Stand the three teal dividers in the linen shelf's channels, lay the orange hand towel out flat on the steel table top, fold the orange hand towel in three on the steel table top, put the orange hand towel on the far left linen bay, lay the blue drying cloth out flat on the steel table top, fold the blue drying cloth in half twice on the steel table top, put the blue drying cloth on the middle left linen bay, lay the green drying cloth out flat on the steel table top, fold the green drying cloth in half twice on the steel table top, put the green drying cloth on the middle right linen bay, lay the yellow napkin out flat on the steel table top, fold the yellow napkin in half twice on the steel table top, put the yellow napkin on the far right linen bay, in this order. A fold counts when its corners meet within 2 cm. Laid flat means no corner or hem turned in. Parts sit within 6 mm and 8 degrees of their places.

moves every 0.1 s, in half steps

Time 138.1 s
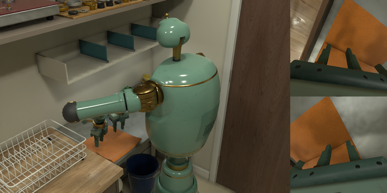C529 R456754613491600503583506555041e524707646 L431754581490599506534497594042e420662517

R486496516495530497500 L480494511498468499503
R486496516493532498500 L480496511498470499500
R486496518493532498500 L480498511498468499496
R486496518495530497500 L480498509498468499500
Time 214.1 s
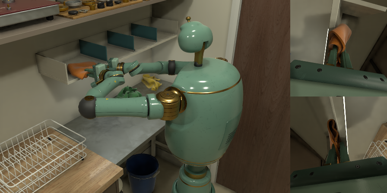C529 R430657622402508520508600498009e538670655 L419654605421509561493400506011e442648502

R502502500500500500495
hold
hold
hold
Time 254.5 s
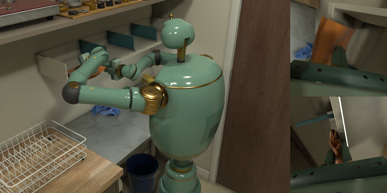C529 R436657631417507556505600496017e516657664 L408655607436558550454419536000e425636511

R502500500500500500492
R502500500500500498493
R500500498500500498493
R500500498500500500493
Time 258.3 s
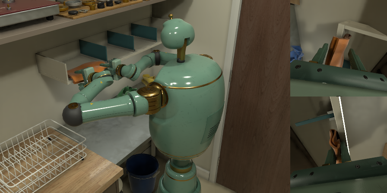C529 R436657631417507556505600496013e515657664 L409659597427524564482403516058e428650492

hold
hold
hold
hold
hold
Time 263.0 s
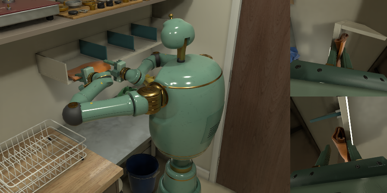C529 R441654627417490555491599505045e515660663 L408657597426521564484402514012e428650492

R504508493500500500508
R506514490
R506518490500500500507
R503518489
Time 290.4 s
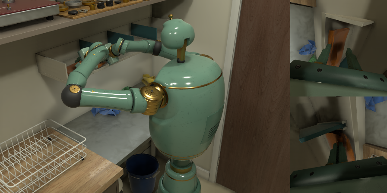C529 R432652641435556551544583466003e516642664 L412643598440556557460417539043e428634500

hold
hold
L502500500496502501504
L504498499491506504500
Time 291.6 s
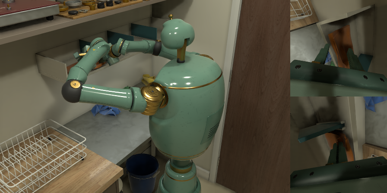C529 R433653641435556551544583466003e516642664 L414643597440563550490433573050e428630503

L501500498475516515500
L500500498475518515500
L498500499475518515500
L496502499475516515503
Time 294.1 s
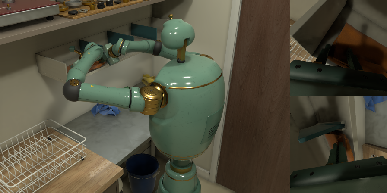C529 R433653641435556551544583466003e516642664 L399655604434566535539491592043e425635515

L497500495
L497500495498500500495
L499500494
L499500494500500500496
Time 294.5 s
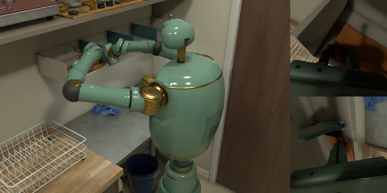C529 R433653641435556551544583466003e516642664 L399655603434566535539491592034e425635514

L499500494
L499502494
L499502496
L500500498
hold
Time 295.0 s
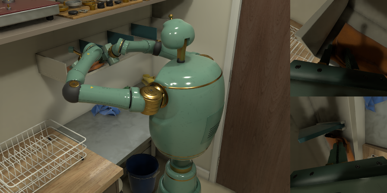C529 R433653641435556551544583466003e516642664 L399655602434566535539491592034e425636513

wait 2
L500498500
hold
L500496500
hold
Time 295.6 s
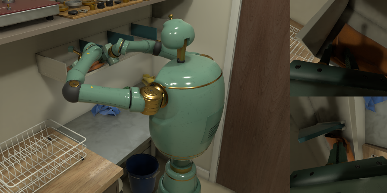C529 R433653641435556551544583466003e516642664 L399655602434566535539491592034e425636513

L500496500
hold
hold
hold
L501496498
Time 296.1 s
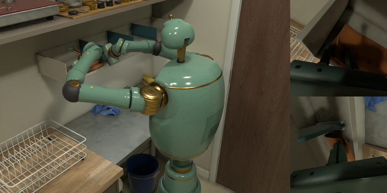C529 R433653641435556551544583466003e516642664 L398655602434566535539491592034e425635514

L501494498
hold
L500498500500500500495
L502498501
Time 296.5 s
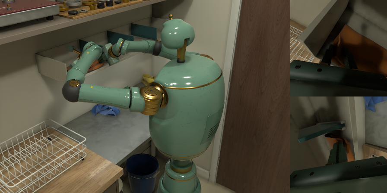C529 R433653641435556551544583466003e516642664 L398654602434566535539491592029e425635513

L503498503500500500497
L503498505
L503500505
hold
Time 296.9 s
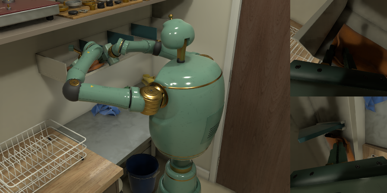C529 R433653641435556551544583466003e516642664 L399654603434566535539491592026e425635515

hold
hold
L502496500500500500495
L502496501500500500490
L502496501
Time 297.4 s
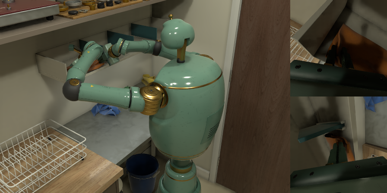C529 R433653641435556551544583466003e516642664 L399654604434566535539491592016e425635515

L502498501500500500494
L502498501
L502498501500500500496
L502496501
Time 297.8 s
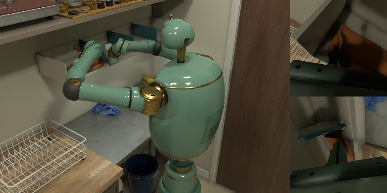C529 R432653641435556551544583466003e516642664 L400653604434566535539491592008e425634515

L502498501
L503498503
hold
hold
L502500500
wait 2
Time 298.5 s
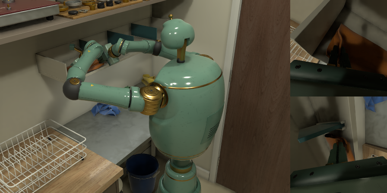C529 R433653641435556551544583466003e516642664 L400653605434566535539491592008e425634516

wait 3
L500498498
L499498494500500500507
L499498494
L499498496
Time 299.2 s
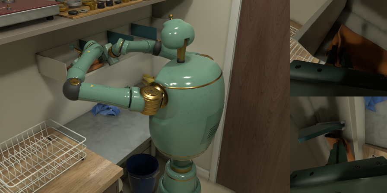C529 R433653641435556551544583466003e516642664 L399653604434566535539491592015e425634515

L500496498
L500494500
L500494500
L502494500500500500504
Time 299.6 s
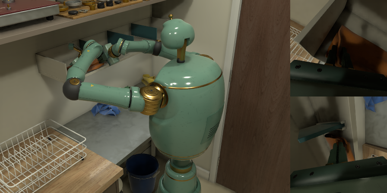C529 R433653641435556551544583466003e516642664 L399652604434567535539491592015e425634515

L502494500
L500494500
L500496500500500500496
hold
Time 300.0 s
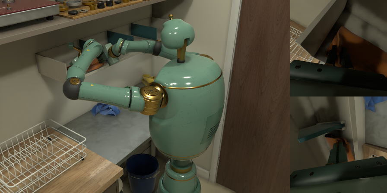C529 R433653641435556551544583466003e516642664 L399651604434567535539491592015e425633515

hold
L502498500500500500494
hold
hold
hold
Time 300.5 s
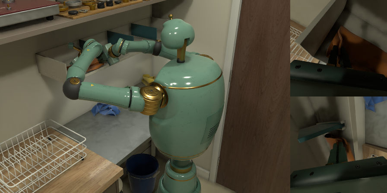C529 R433653641435556551544583466003e516642664 L399651604434567535539491592009e425633515

L502500500500500500495
L503500503500500500495
L503500503
hold
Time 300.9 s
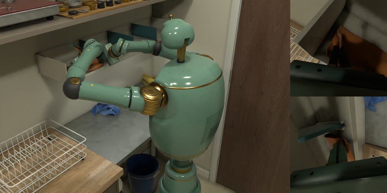C529 R433653641435556551544583466003e516642664 L399651604434567535539491592007e425633516

L502498500
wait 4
L502498500
R501496498 L501494498
R500494498 L500492498
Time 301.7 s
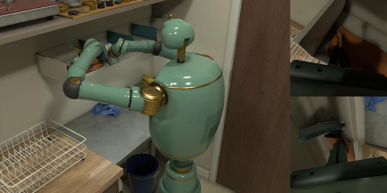C529 R432653641435556551544583466003e516642664 L400651604434567535539491592007e425633516

R500492498 L499490496
R499494496 L499490494e503488495
R499494496 L499490494
R499496496 L499492494
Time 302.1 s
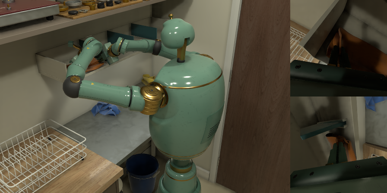C529 R432651640435556551544583466003e515641663 L399649603434567535539491592007e426631515

R498498499 L499494494
R498500499 L496496493
R500500498 L496498493
R501502496 L498500490
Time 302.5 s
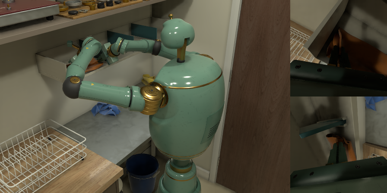C529 R431652640434556551544583466003e515641663 L398648602434567535539491591007e426631514

R501504496 L497502488
R501504496 L495502489
R500504498 L496502491
R500504500 L496502493
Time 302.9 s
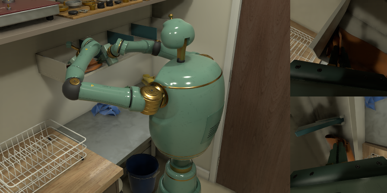C529 R431653638434556551544583466003e514641662 L398649601434567535539490591007e426632512

L496502493
R502500501 L499502494
hold
hold
hold
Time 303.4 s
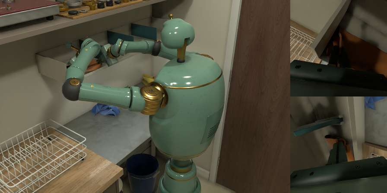C529 R431653638434556551544583466003e514641662 L398649600434567535539490591007e426632512

L497504495
L495510495
L493512496
L493510496
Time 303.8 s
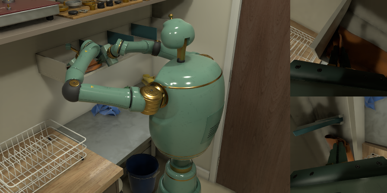C529 R431653638434556550544583466003e514641662 L397651600435567535539490591007e426634511

R503498503500502500500 L495506495
hold
hold
hold
L497500497499498502503
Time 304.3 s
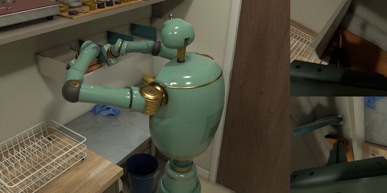C529 R431653638434556550544583465003e514641662 L397652600435567536539490591007e425634511

hold
L500500498498500500509
L501500498
L502500500500500500500
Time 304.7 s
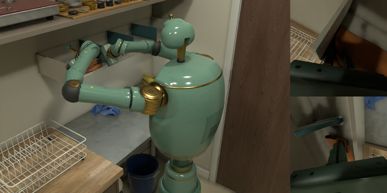C529 R431653638435556551544583465003e514641662 L396652599434567535539491592020e425634511

hold
hold
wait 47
L504496499
L508492498
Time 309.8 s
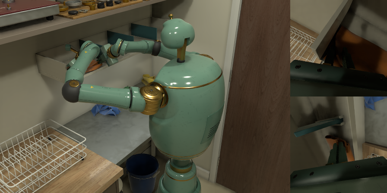C529 R431653639435556551544583465003e514641662 L396652599434567535539491592020e426634511

L510486498
L509482496500500500505
L511480495
L514480497
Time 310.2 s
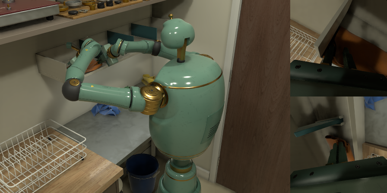C529 R431653639435556551544583465003e514641662 L398649599434567535539491592025e426632511

L514480498500500500497
L515480500
L517482502
L517482504
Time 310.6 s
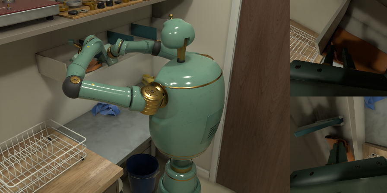C529 R431653639435556551544583465003e514641662 L402645599434567535539491592022e427629511

L518484506
L516488506
L514492505
L509494504500500500505
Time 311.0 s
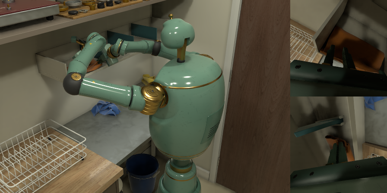C529 R431653639435556551544583465003e514641662 L405642600434567535539491592022e427627513

L507496502
hold
L502498500500500500497
hold
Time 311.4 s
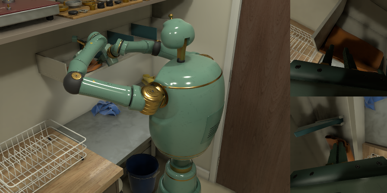C529 R431653639435556551544583465003e514641662 L405642600434567535539491592027e427626514

L500500500
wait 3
R500500500500500500514
R500500500500500500506
R502498500
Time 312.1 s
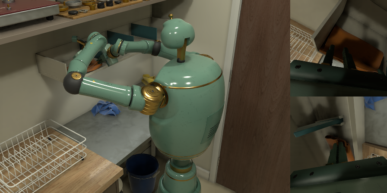C529 R431653639435556551544583465003e514641662 L405642601434567535539491592024e427626514

hold
hold
hold
R500500500500500500508
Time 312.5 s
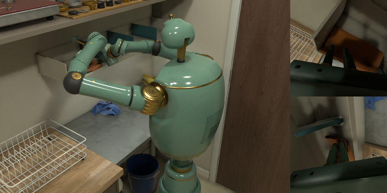C529 R431653639435556551544583465007e514641662 L405642601434567535539491592024e427626514

hold
R502498500
hold
hold
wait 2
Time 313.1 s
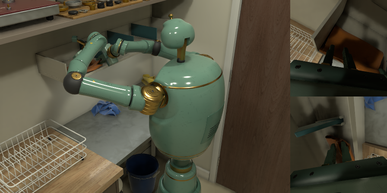C529 R431653639435556551544583465015e514641662 L405642601434567535539491592024e427626514

R503498497500500500504
R509496494500500500503
R514492490 L502498500
R515490488
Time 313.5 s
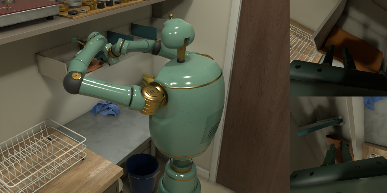C529 R433652637435556551544583465018e515640662 L405642601434567535539491592024e427626514

R514486488
R510486489
R505484488500500500504
R501482487
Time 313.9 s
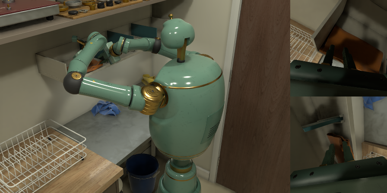C529 R435649635435556551544583465022e515637662 L405642601434567535539491592024e427626514

R498480484
R495480481
R493482481
R494484483
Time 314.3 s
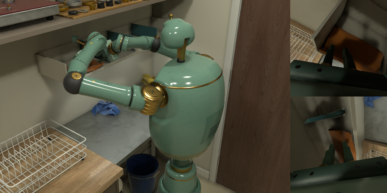C529 R434645632435556551544583465022e513634658 L405642601434567535539491592024e427626514

R494486485500500500503
R495488489500500500503
R497494495500500500495
hold
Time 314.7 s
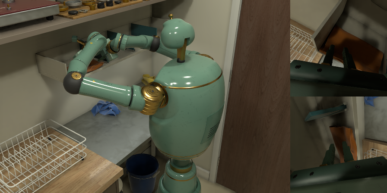C529 R432643629435556551544583465020e512632655 L405642600434567535539491592024e427626514

hold
hold
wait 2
L502498500504496499503
R500500500500500500503 L502498500509494496497
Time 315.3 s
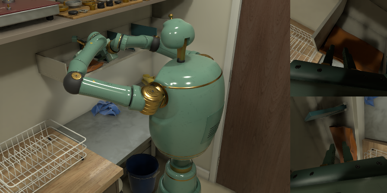C529 R432643629435556551544583465020e512633655 L405642601434567535538490592027e427626514

R499500502 L502498501513490493500
R497500503500498500493 L502500501516486490500
R497500503 L503500503522484488500
R497500503500498498500 L503500503524482488496
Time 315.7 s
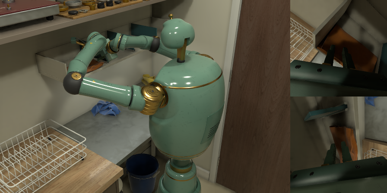C529 R432643630435556550545583466016e511633656 L406642601435567537528476593021e427626513

R497498503 L504500501524480488500
R495498503498498499497 L504500501524482488500
R495500503 L502502501524482488500
R495502505 L502502501524482488496
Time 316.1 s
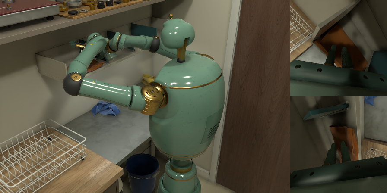C529 R430643631435558549546582465013e511634656 L406642602436566540511457590017e427627512

R493502506 L502502501524482488500
R493500506500498500497 L503502503524482488497
R495502505500498498507 L502502501524480488500
R495502505 L502502501523480486500
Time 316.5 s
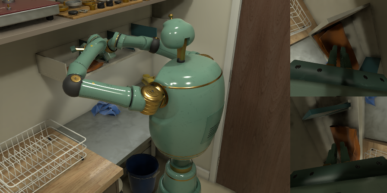C529 R429644632435558548547581465010e511635656 L406643602436564542494441581010e427628511

R493502506 L500504502523482486500
R489502507500498500500 L497504503524482488500
R487504507 L494504508524482488500
R487504507498500500496 L489506513524482488497
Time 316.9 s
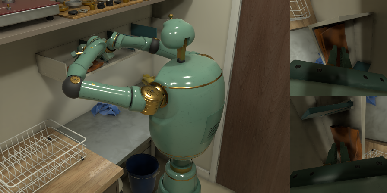C529 R426645634435559548548581466010e511636656 L406644603436563545477429567010e427629510

R487506507 L483510515524482488500
R485508508500500500495 L479512516524482488493
R485510508 L481512515522482488500
R487512507 L484512517522482488500
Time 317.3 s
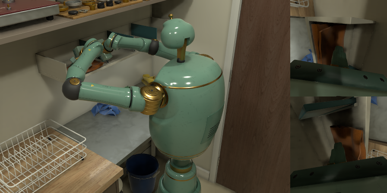C529 R423647635435559548548581465000e510638655 L401646606435560546462422550000e426632512

R491514506 L487516516522482488500
R493516506 L490520511518486491500
R495522503 L493524506511492495500
R496526501 L497526503
